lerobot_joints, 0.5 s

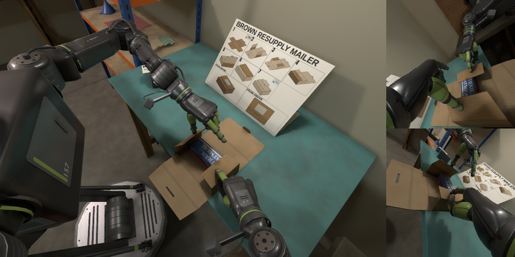R joints 73 56 -81 91 131 -53 -69, 484 -154 39, 6 33 -94, 9 94 33, 0, tips 33 78 95, 29 110 121, 6 40 64, -10 38 59, -22 38 54. L joints 85 46 -88 120 52 -34 40, 472 6 120, 25 -34 -90, -55 72 -43, 72, tips 15 13 123, 15 -106 124, 6 -43 75, -10 -40 66, -21 -39 60. Torso joints 354. Base. Camera 327 -287 591, 18 57 -80, 96 -27 3
{"right_j1.pos": 72.8, "right_j2.pos": 55.5, "right_j3.pos": -80.6, "right_j4.pos": 91.4, "right_j5.pos": 130.5, "right_j6.pos": -52.9, "right_j7.pos": -69.1, "right_grip.pos": 0, "right_thumb_x.pos": 33.2, "right_thumb_y.pos": 78.1, "right_thumb_z.pos": 94.8, "right_index_x.pos": 29.2, "right_index_y.pos": 109.9, "right_index_z.pos": 121.2, "right_middle_x.pos": 5.6, "right_middle_y.pos": 40.3, "right_middle_z.pos": 63.9, "right_ring_x.pos": -9.7, "right_ring_y.pos": 37.9, "right_ring_z.pos": 58.7, "right_little_x.pos": -22.3, "right_little_y.pos": 37.7, "right_little_z.pos": 54.2, "left_j1.pos": 85.3, "left_j2.pos": 45.8, "left_j3.pos": -88.3, "left_j4.pos": 119.7, "left_j5.pos": 52.0, "left_j6.pos": -34.2, "left_j7.pos": 39.9, "left_grip.pos": 75, "left_thumb_x.pos": 14.7, "left_thumb_y.pos": 12.7, "left_thumb_z.pos": 122.8, "left_index_x.pos": 15.3, "left_index_y.pos": -105.7, "left_index_z.pos": 123.5, "left_middle_x.pos": 6.2, "left_middle_y.pos": -43.4, "left_middle_z.pos": 74.7, "left_ring_x.pos": -9.5, "left_ring_y.pos": -40.3, "left_ring_z.pos": 66.2, "left_little_x.pos": -21.2, "left_little_y.pos": -38.9, "left_little_z.pos": 60.1, "t1.pos": 354.1, "forward.pos": 0.0, "left.pos": 0.0, "turn_left.pos": 0.0}

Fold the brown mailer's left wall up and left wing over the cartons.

{"right_j1.pos": 73.1, "right_j2.pos": 55.5, "right_j3.pos": -81.1, "right_j4.pos": 91.6, "right_j5.pos": 129.6, "right_j6.pos": -52.7, "right_j7.pos": -68.3, "right_grip.pos": 0, "right_thumb_x.pos": 33.2, "right_thumb_y.pos": 78.1, "right_thumb_z.pos": 94.8, "right_index_x.pos": 28.6, "right_index_y.pos": 102.9, "right_index_z.pos": 123.6, "right_middle_x.pos": 5.5, "right_middle_y.pos": 39.5, "right_middle_z.pos": 64.5, "right_ring_x.pos": -9.7, "right_ring_y.pos": 38.1, "right_ring_z.pos": 58.8, "right_little_x.pos": -22.1, "right_little_y.pos": 37.8, "right_little_z.pos": 54.4, "left_j1.pos": 90.1, "left_j2.pos": 36.3, "left_j3.pos": -93.6, "left_j4.pos": 109.8, "left_j5.pos": 66.4, "left_j6.pos": -35.6, "left_j7.pos": 28.5, "left_grip.pos": 74, "left_thumb_x.pos": 15.6, "left_thumb_y.pos": 11.1, "left_thumb_z.pos": 123.3, "left_index_x.pos": 15.2, "left_index_y.pos": -106.5, "left_index_z.pos": 123.4, "left_middle_x.pos": 6.9, "left_middle_y.pos": -43.4, "left_middle_z.pos": 74.3, "left_ring_x.pos": -9.5, "left_ring_y.pos": -40.2, "left_ring_z.pos": 66.1, "left_little_x.pos": -20.9, "left_little_y.pos": -38.9, "left_little_z.pos": 60.1, "t1.pos": 353.2, "forward.pos": 0.0, "left.pos": 0.0, "turn_left.pos": 0.0}
